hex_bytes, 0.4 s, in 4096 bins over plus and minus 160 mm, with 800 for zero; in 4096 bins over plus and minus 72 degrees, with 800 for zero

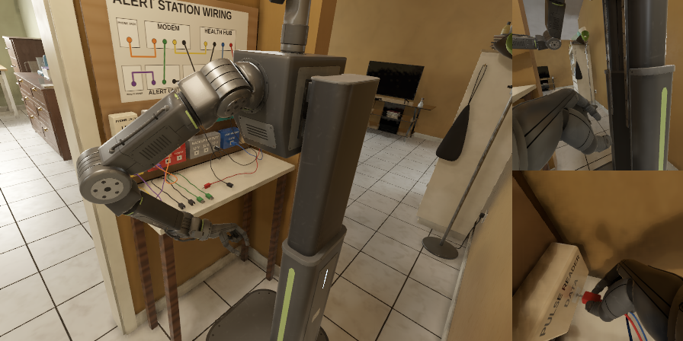R 19 475 1364, -67 72 19, 64 42 65, 5, tips 13 26 104, 13 49 106, 6 38 52, -8 36 47, -18 35 42. L -5 584 641, 66 69 -28, -66 37 -65, 16, tips 13 -19 104, 13 -60 105, 5 -36 62, -8 -34 56, -18 -33 50. Base. Camera 1386, 3 44 90, 100 -7 0

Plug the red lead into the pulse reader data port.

8267E981A7DA80282BFFF800800800800800800800800800800800800800800800800800800800800800CB4800800800800800800800800800800800800800800800800800800
